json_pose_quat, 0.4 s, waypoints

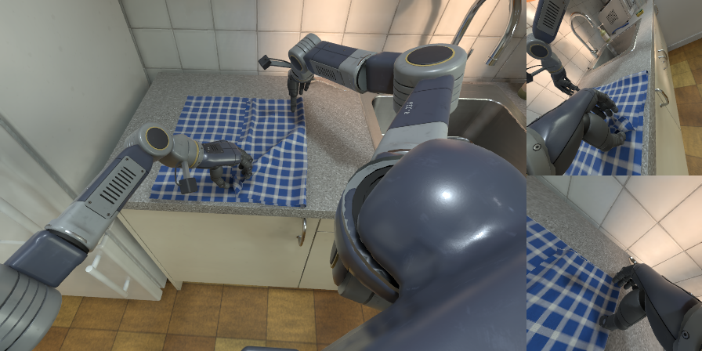R 574 -615 61, 0 -1 -100, 70 -71 0, 70, tips 15 4 125, 21 89 125, 4 90 125, -12 90 122, -27 91 108. L 446 -280 50, -4 -20 -98, 23 95 -21, 40, tips 15 -19 124, 21 -74 125, 4 -74 125, -13 -75 122, -28 -77 109. Camera 89 -53 575, 47 -42 -77, -67 -75 0
{"right": {"position": [0.574, -0.615, 0.061], "rotation": [0.002, 0.924, 0.381, -0.001], "gripper": 0.070, "thumb": [0.015, 0.004, 0.125], "index": [0.021, 0.089, 0.125], "middle": [0.004, 0.090, 0.125], "ring": [-0.012, 0.090, 0.122], "little": [-0.027, 0.091, 0.108]}, "left": {"position": [0.446, -0.280, 0.050], "rotation": [0.010, -0.116, -0.988, 0.104], "gripper": 0.040, "thumb": [0.015, -0.019, 0.124], "index": [0.021, -0.074, 0.125], "middle": [0.004, -0.074, 0.125], "ring": [-0.013, -0.075, 0.122], "little": [-0.028, -0.077, 0.109]}}

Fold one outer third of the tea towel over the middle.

{"right": {"position": [0.575, -0.615, 0.061], "ring": [-0.013, 0.090, 0.122], "little": [-0.027, 0.091, 0.109]}, "left": {"position": [0.442, -0.282, 0.028], "rotation": [0.016, -0.147, -0.984, 0.103], "index": [0.021, -0.075, 0.125], "ring": [-0.013, -0.074, 0.122]}}
